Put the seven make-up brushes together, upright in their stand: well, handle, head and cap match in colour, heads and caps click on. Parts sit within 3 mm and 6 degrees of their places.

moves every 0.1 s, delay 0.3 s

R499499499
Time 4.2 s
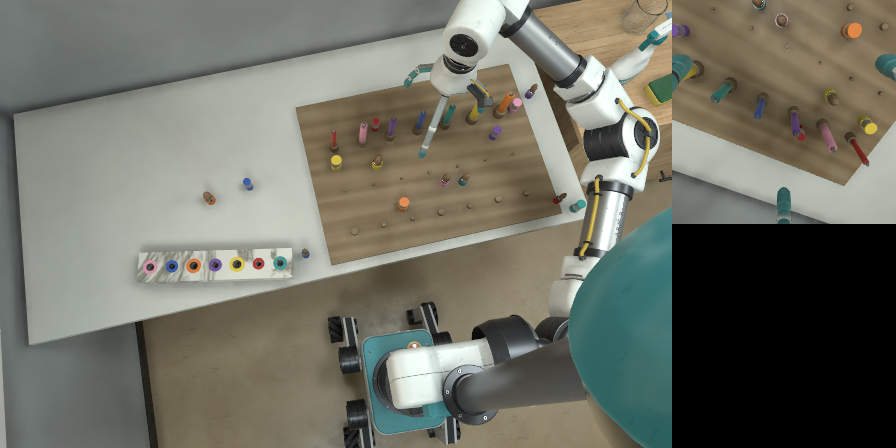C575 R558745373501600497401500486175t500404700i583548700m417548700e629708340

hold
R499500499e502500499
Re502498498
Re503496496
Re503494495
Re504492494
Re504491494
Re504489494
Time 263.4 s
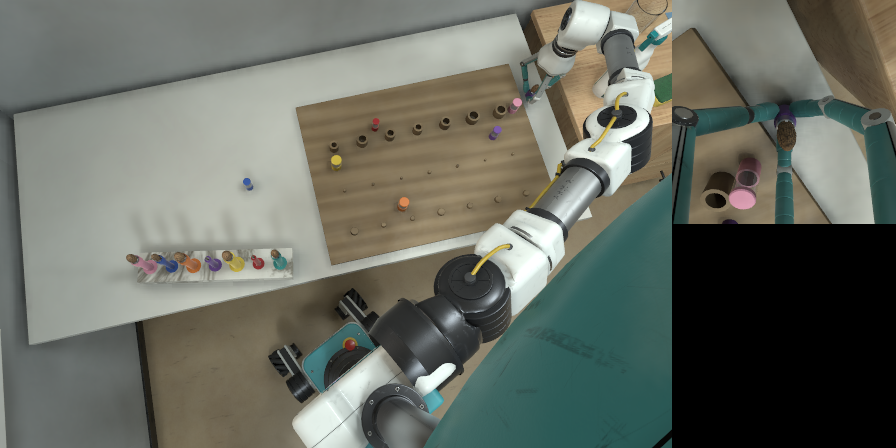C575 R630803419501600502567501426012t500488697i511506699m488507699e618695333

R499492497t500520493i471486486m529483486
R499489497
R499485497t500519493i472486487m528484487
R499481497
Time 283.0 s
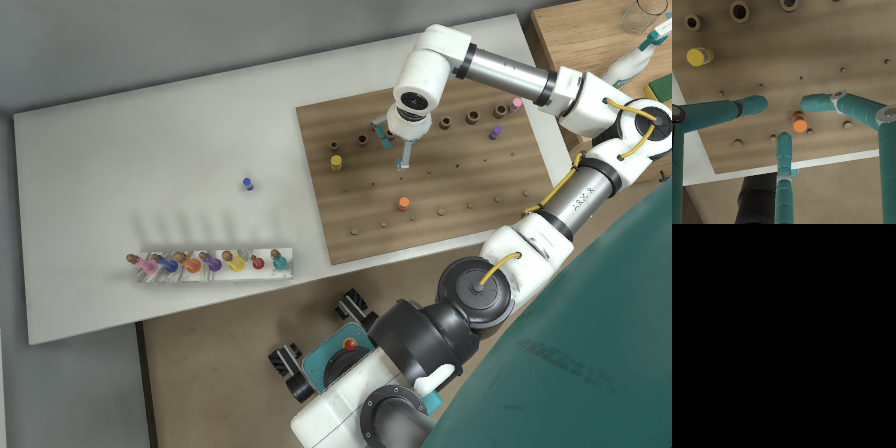C575 R538760359500600504588502452036t500476699i521512699m479512700e625686326

R561503508
R561503506
R563504503
R564502499
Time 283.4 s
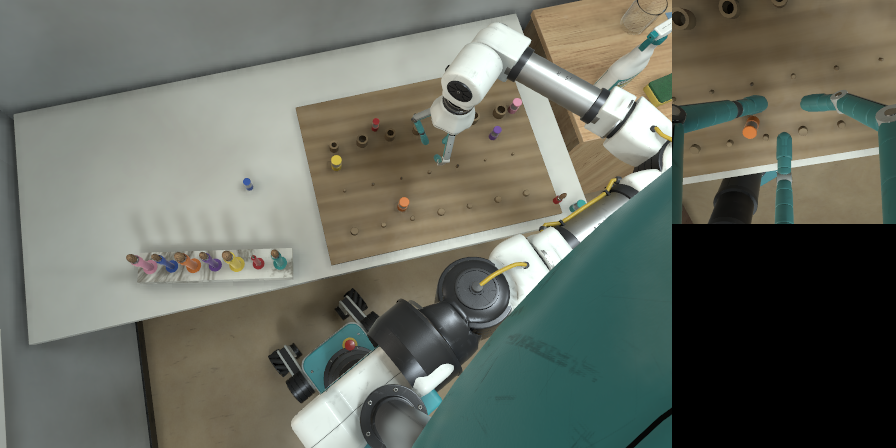C575 R559761362500600503588501452036t500476699i521512699m479512700e635683309

R565500494e517494449
R565499489
R563499484
R562499480e510496449
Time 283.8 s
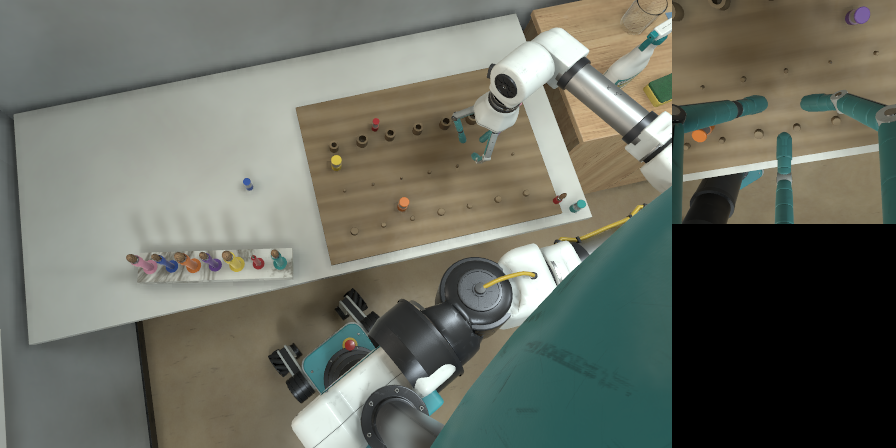C575 R581762362500600503588501452036t500476699i521512699m479512700e642680293

R560499478
R559500479500500500500
R558501478e502500459
R558502478
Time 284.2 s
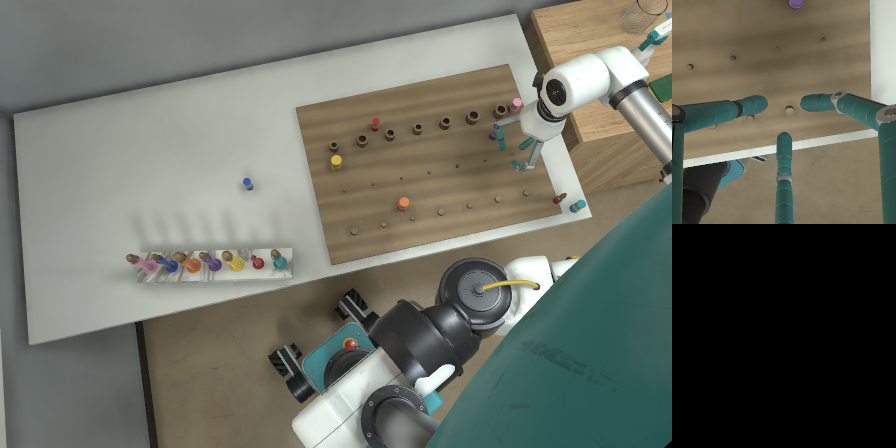C575 R603762356500600503588501452036t500476699i521512699m479512700e645678274

R558504478
R556509479e499505471
R547523482
R535538486
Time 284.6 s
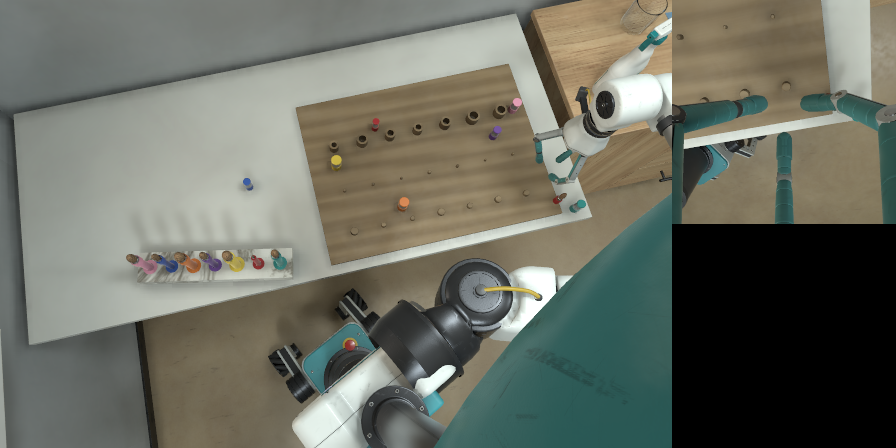C575 R623764348500600503588502452036t500476699i521512699m479512700e645678259

R520545492e501518500
R509544496
R501535498
R499526499
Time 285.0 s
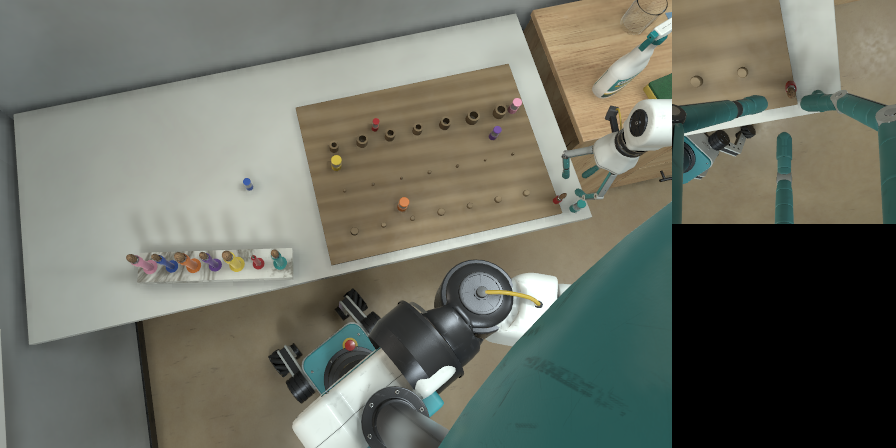C575 R637774343500600503588501452036t500476699i521512699m479512700e645681253

R498515499
hold
hold
hold
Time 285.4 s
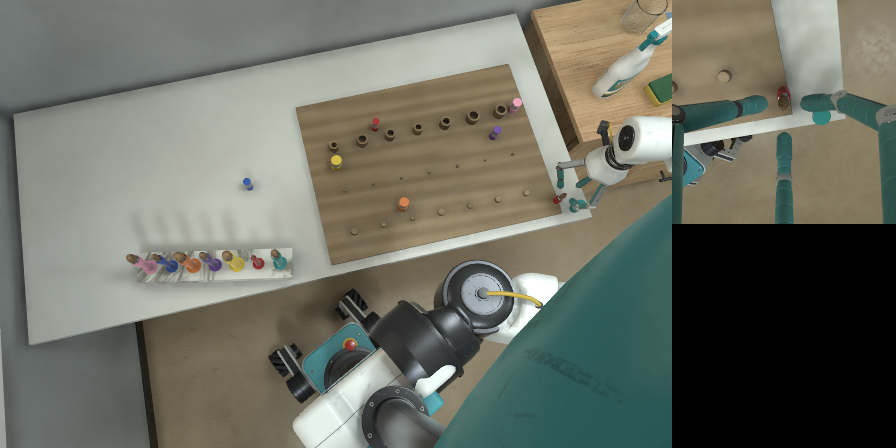C575 R638785342500600503588501452036t500476699i521512699m479512700e645685255

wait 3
R498498501
hold
hold
R498499501
hold
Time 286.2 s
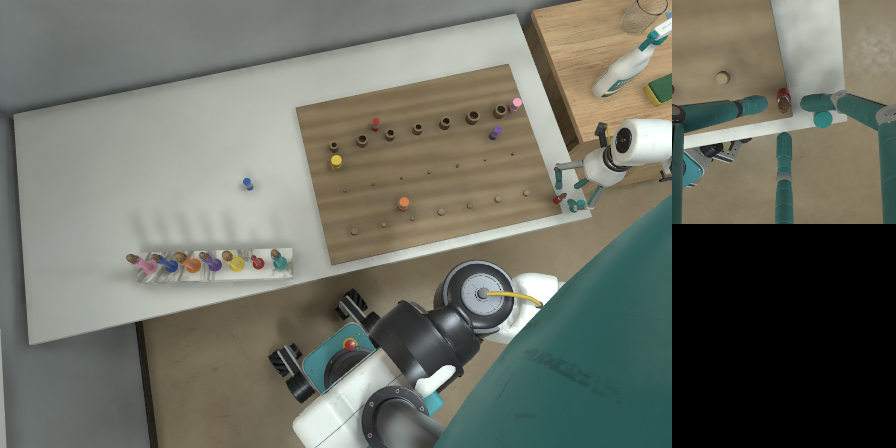C575 R638785342500600503588501452036t500476699i521512699m479512700e645685255

hold
hold
R499501499e501506503
R499504498499500500500
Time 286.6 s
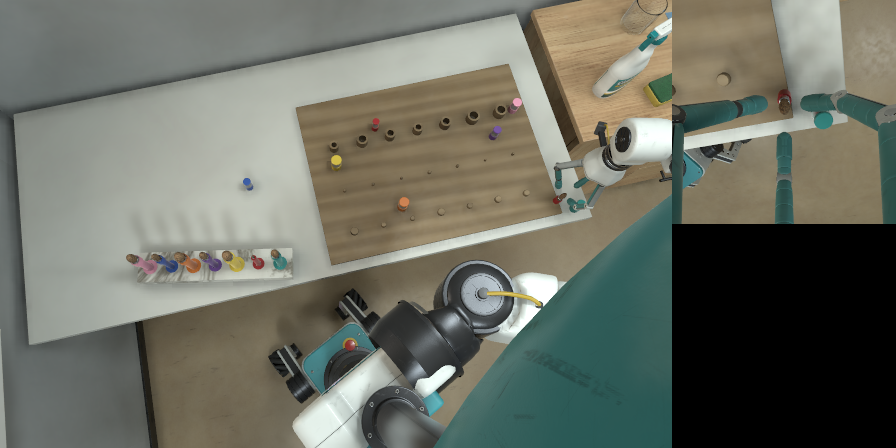C575 R638785343500600503588501452036t500476699i521512699m479512700e645685255

R499508498
R499512498499500499500
R499513499
R499513499
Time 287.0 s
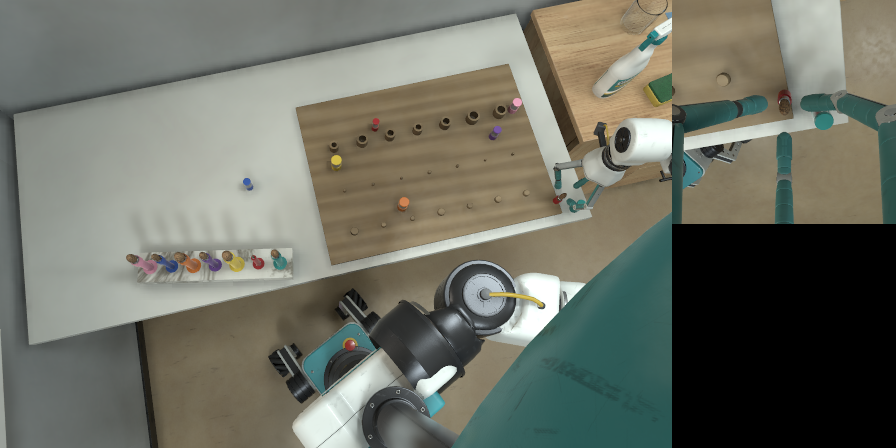C575 R638787342500600502588501452036t500476699i521512699m479512700e645686255

R499513498
R499513499e500511505
R499514499
R499514500
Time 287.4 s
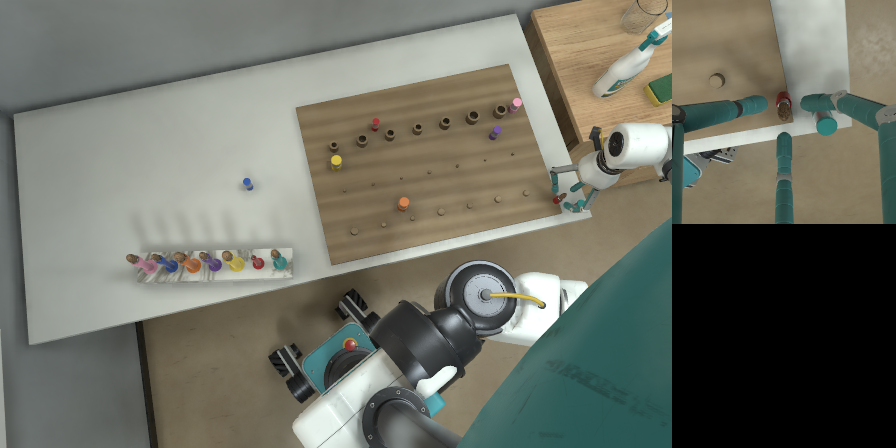C575 R638792342501600502588500452036t500476699i521512699m479512700e646687256

R499513499
R498513499
R498511500
R498508500
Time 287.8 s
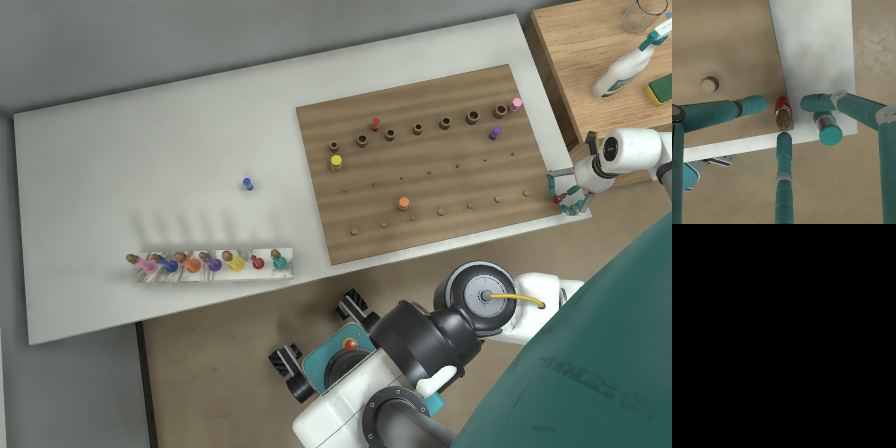C575 R638797342501600502588500452036t500476699i521512699m479512700e646689257

R499504500
hold
hold
hold
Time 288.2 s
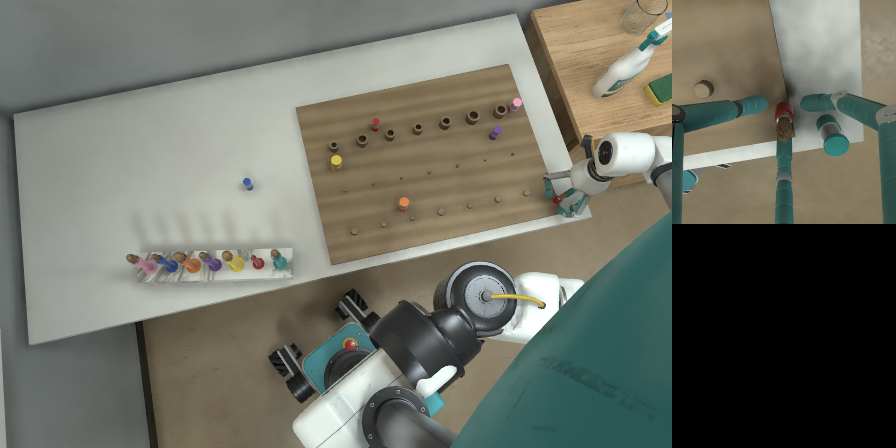C575 R638801342501600502588500452036t500476699i521512699m479512700e646690258

Rt500505500i496498500m505497499
Rt500510500i491495500m510494499
Rt500511501i490495501m510494500
Rt500503499i496498499m504497499
Rt500514495i483490493m517490493
Rt500524490i471483485m529483485
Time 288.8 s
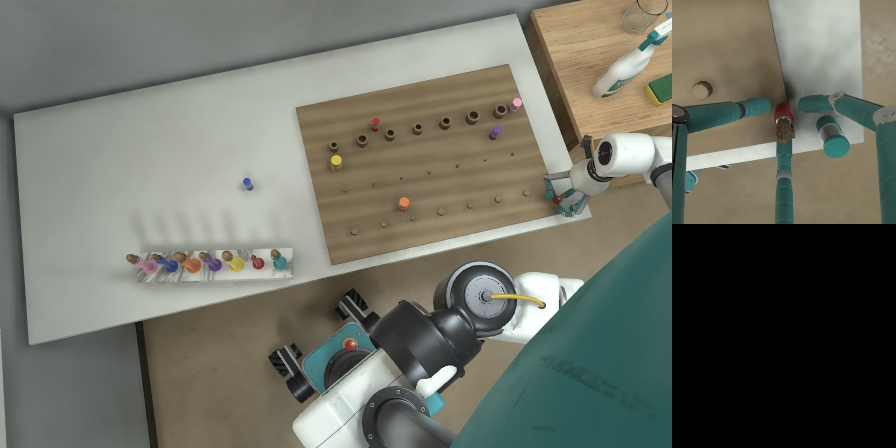C575 R638801342501600502588500452021t500483699i515509699m486508699e646691258

Rt500530487i464479480m537479480
Rt500531486i461477478m539477478
Rm538476477
Rt500531486i461476477m537475477
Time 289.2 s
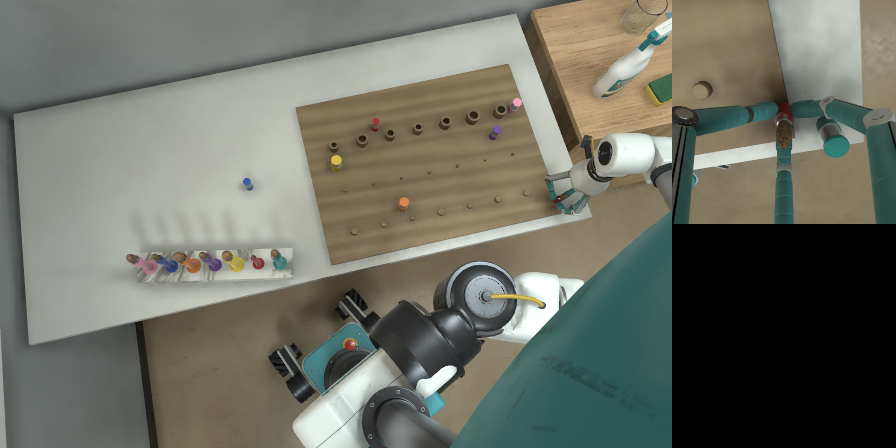C575 R638801342501600502588500452010t500488698i510507698m491506698e646691258

hold
hold
R498497500
R498495500
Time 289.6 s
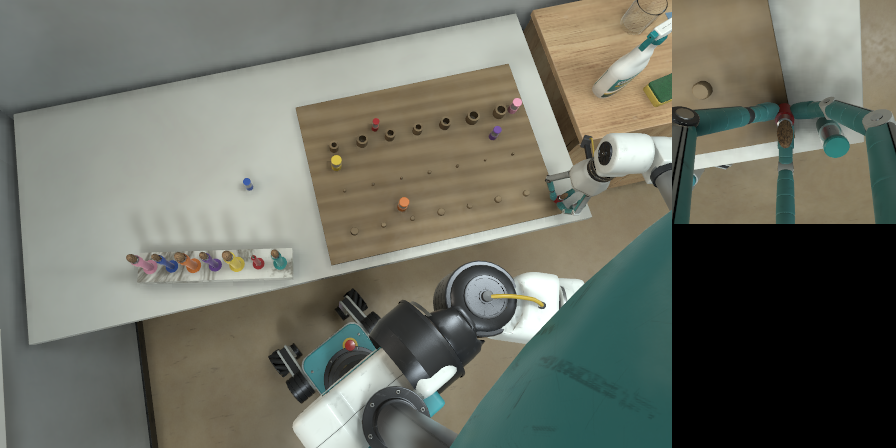C575 R638801342501600502588500452009t500489697i510507698m492506698e646691258

R499491500
R499488500
R499483500e500499499
R498479500
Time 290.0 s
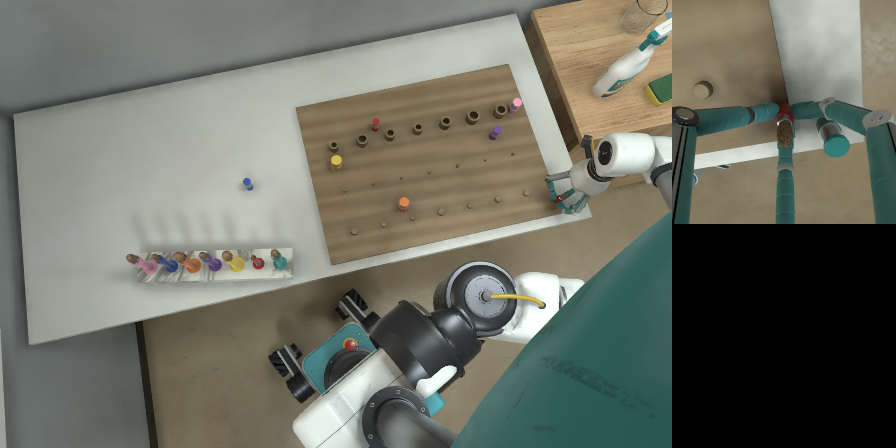C575 R638800342501600502588500452009t500489697i510507698m492506698e646690258

R497470500
R492463502i462475477m536474477
R480458507e500488505
R465458514
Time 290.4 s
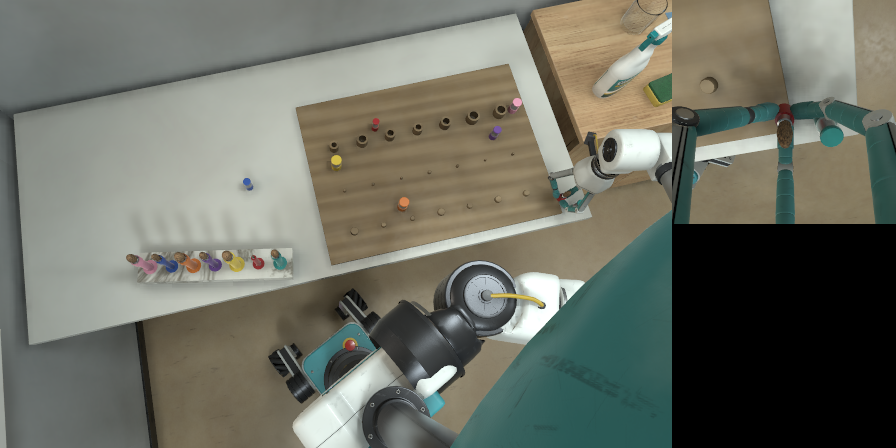C575 R638794342501600502588500452009t500489697i510507698m492506698e646688256

R452466520
R444474522e501497533
R440481523
R439483523
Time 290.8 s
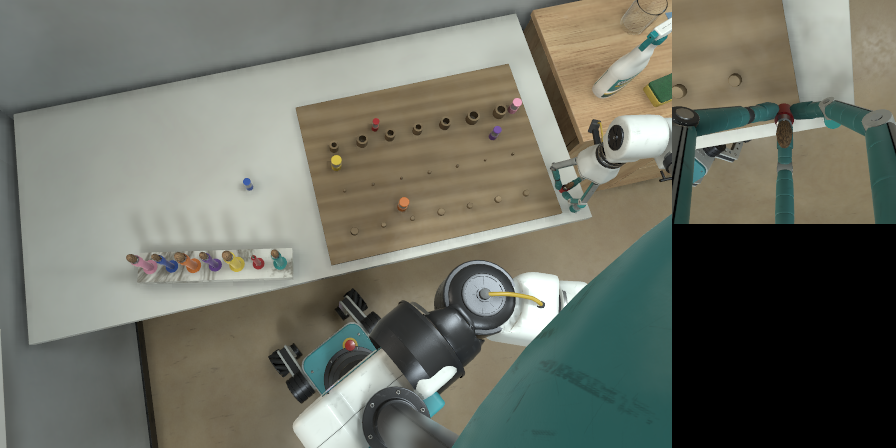C575 R631781345501600503588500452009t500489698i509507698m492506698e646683259

R438483522e497502545
R437482520
R437481518500500501500
R437482517i463475478e490504549
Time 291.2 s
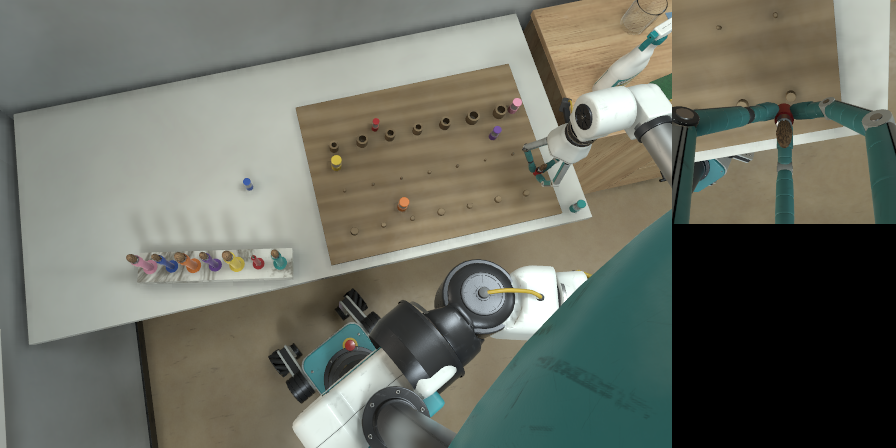C575 R611774353501600502588500452009t500489698i509507698m492506698e646682272

R436483514
R435484511
R435484506
R434484501e481506548
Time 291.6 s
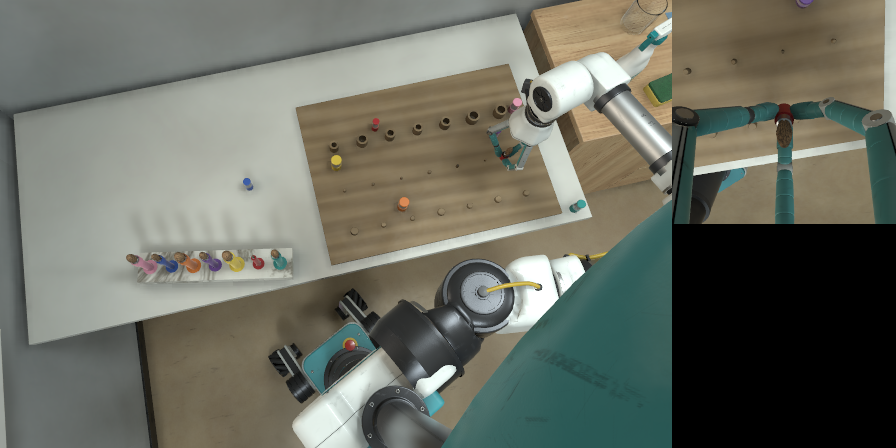C575 R590768360501600502588500452009t500489698i509507698m492506698e643683289

R434486496
R433488493
R434490490t500531486i464474478m536474477
R434491489
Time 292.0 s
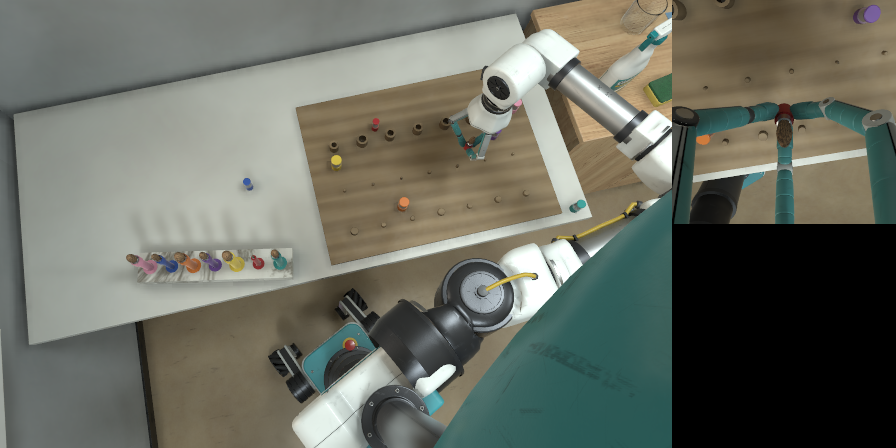C575 R568763363501600502588500452009t500489698i509507698m492506698e637685306

R435491488
R435491488
R435492486
R436492484
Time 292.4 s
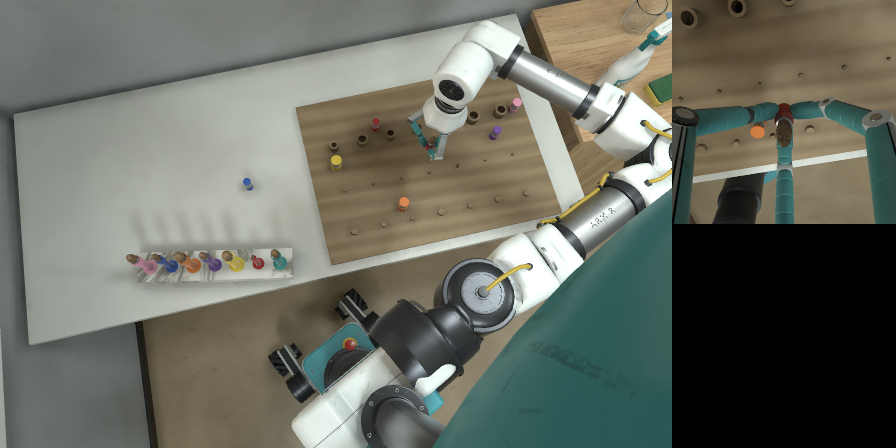C575 R545760361501600502588500452009t500489698i510506698m492506698e626686324

R436493481
R436493480
R436494478
R438495475e443500531
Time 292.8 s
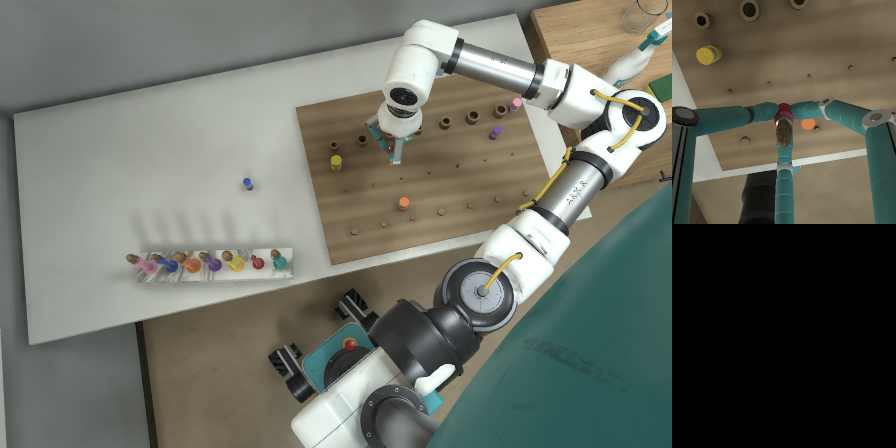C575 R523758357501600502588500452009t500489698i509506698m492506698e610688341

R439496471
R441497468
R442498466i464473477m535473477
R443497466e438500516
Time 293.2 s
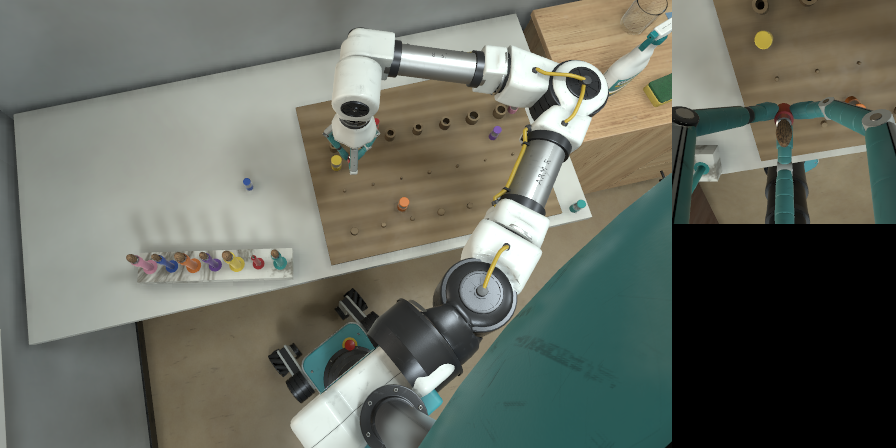C575 R501756351501600502588500452009t500489698i509506698m492505698e589688354

R443496466
R442495465501500501500
R443496462
R446498458
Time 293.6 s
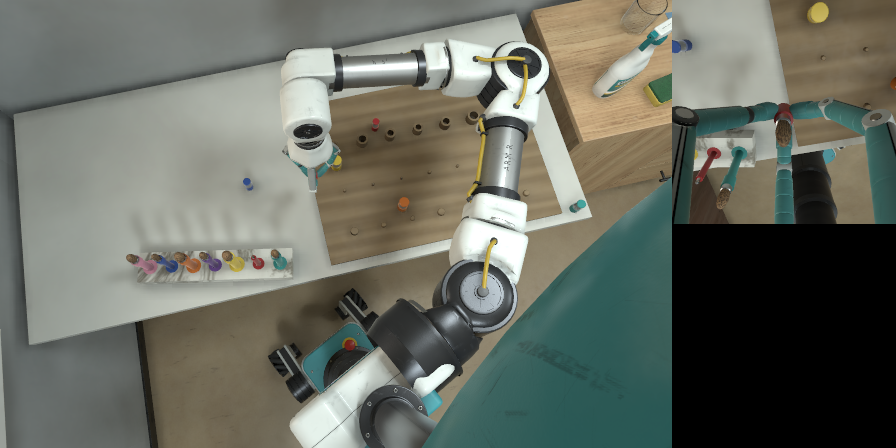C575 R481756340501600502588500452009t500488698i509506698m492505698e566688361

R452499453e439499497
R460500447
R471500442
R482503440
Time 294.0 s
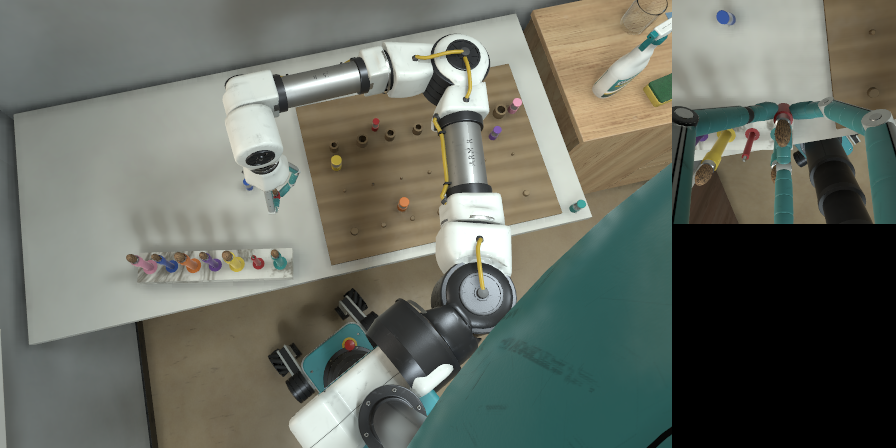C575 R461755328501600503588501452009t500488698i509506698m491505698e542688362

R492515451
R497526467
R500531484
R500526494i465473478
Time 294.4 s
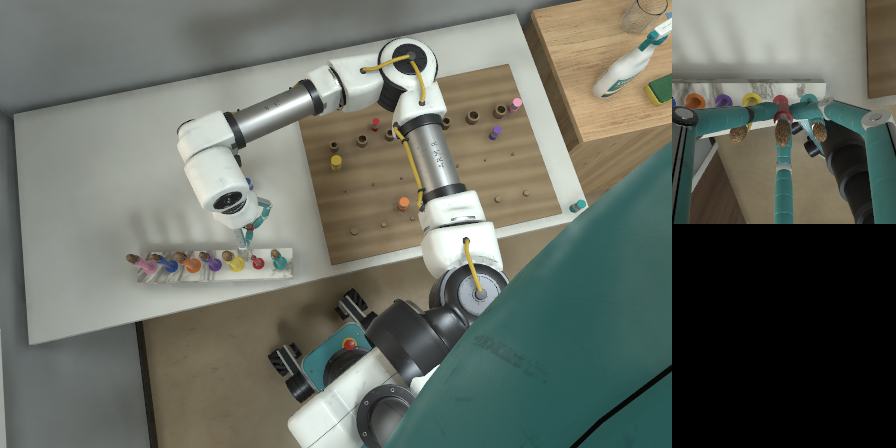C575 R451756309501600503588501452009t500488698i509506698m491505698e524689359

R500516497
R500507498
hold
hold
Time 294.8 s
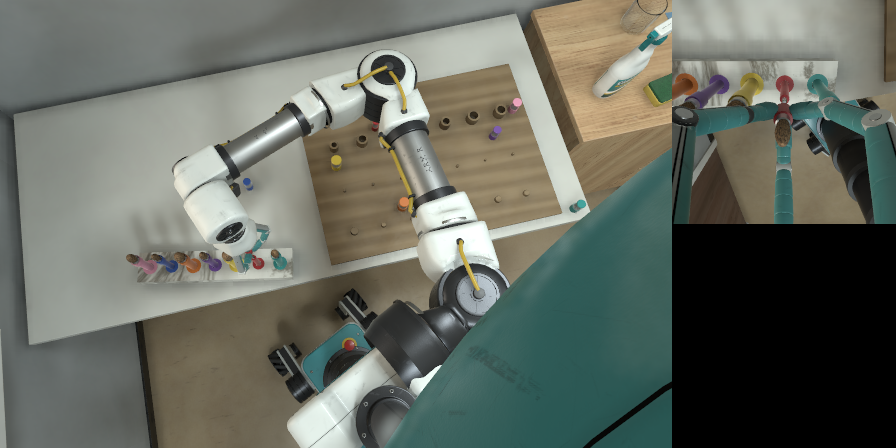C575 R450766304500600503588501452009t500488698i509506698m492505698e522694358

R500499499
hold
hold
R500499498
Ri466473478m535475478
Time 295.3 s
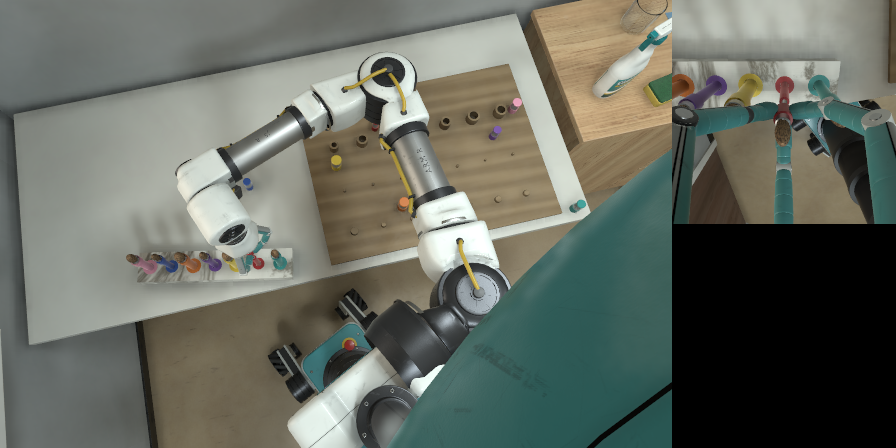C575 R450767304500600503588501452009t500488698i509506698m492505698e522694358

R501499497
hold
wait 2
R500501499499500500500
R500504499
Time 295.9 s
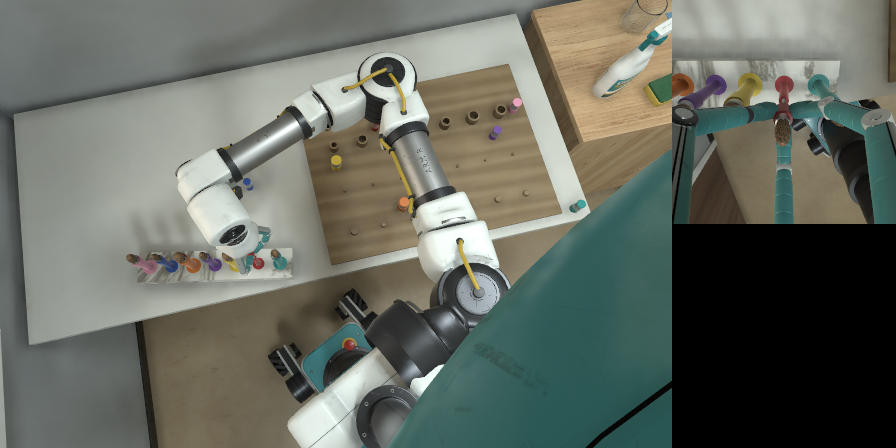C575 R451767303500600503588501452009t500488698i510505698m492505698e522694358

R499507498498500500500
R499509498
R499510498
R500509498499500500500
R500508498
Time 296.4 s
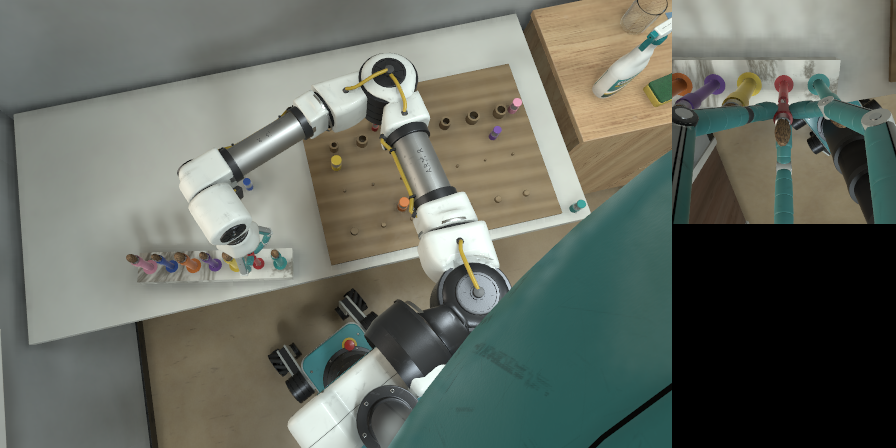C575 R451768303500600501588500452009t500488698i510505698m492505698e523696358

R500506499
R500503499
hold
hold
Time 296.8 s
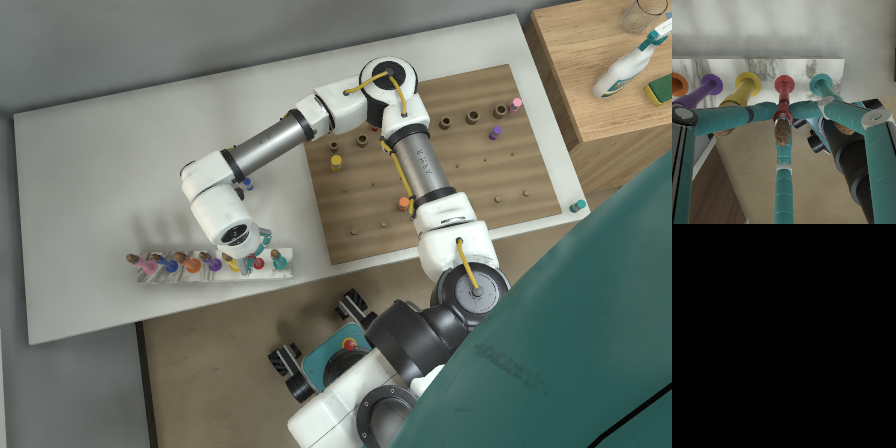C575 R450772303500600500588500452009t500488698i510505698m492505698e524698358

R500499498
Ri466473478m534474478
R500500498
R500501498
hold
R501502498
R500502498
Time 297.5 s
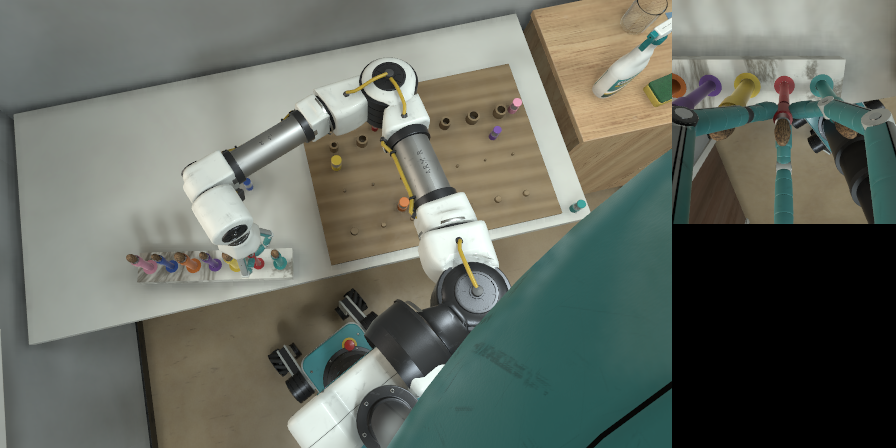C575 R451772303500600500588500452009t500488698i510505698m492504698e524698358

R500503499
R500502499
R500502499
R500503499
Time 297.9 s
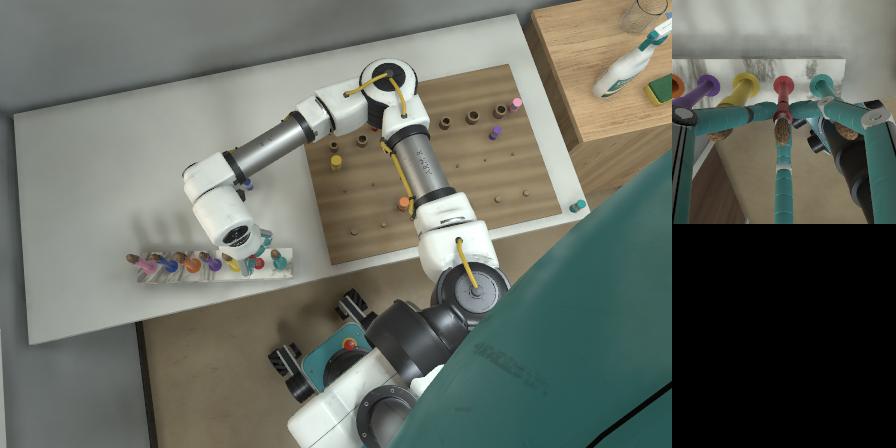C575 R451773303500600500588500452009t500488698i510505698m492504698e524699358

R500504499
R500505499
R500505499
R500506499
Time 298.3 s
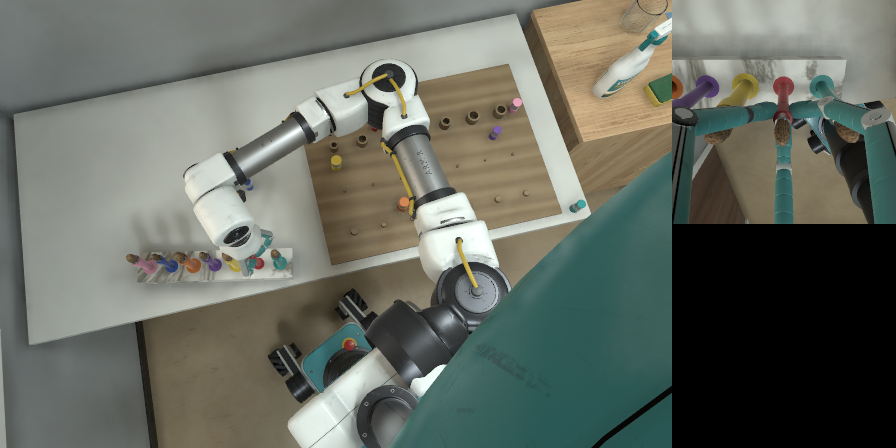C575 R451774303500600500588500452009t500488698i510505698m492504698e524699358

R500506499t500533485m533474479
R500507499
R500507499
R499506498
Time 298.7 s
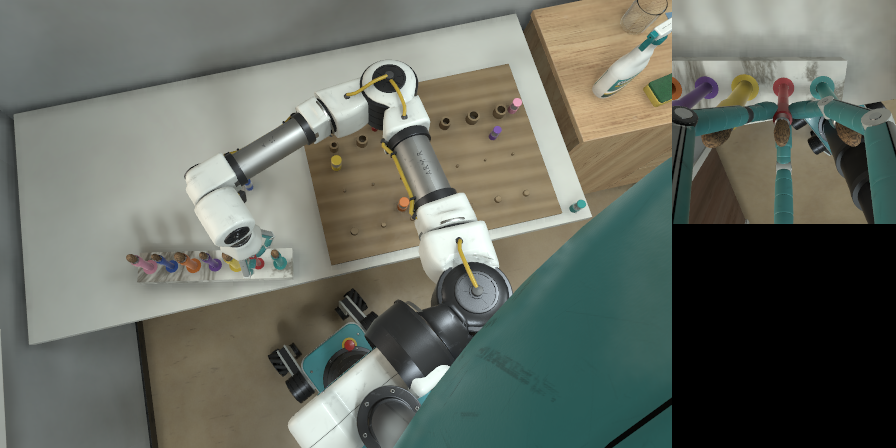C575 R451775303500600500588500452009t500487698i509505697m492504697e524700358

R499505498i467473479
R500505498
hold
hold
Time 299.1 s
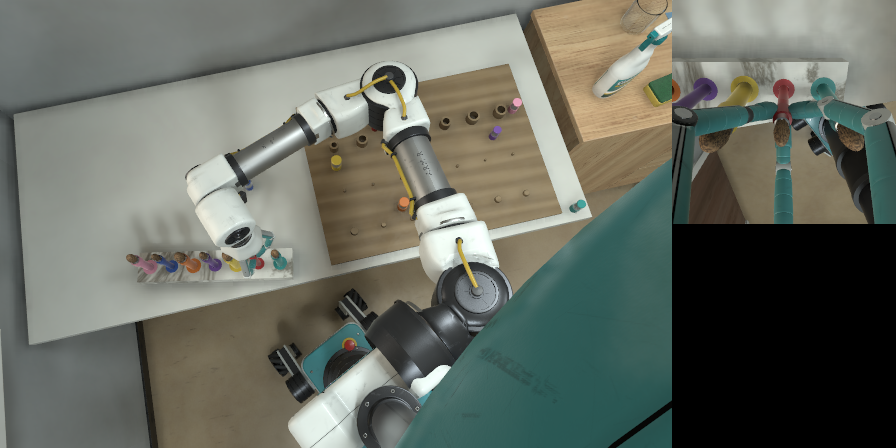C575 R451776303500600500588500452009t500487698i509505697m492504697e524700358

R500503499
R500500498
R500498499
R500495498
R500493498
R499491498
